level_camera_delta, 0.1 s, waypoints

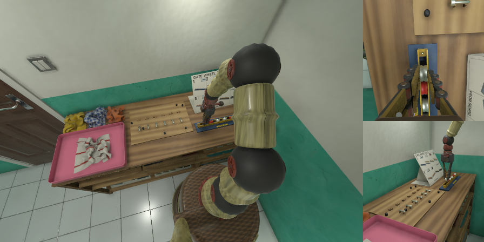R 167 832 514, 0 100 0, -25 0 97, 16. Base. Camera 931, 0 85 52, 100 0 0

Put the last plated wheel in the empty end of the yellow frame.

R498505499500501500492 B500499500
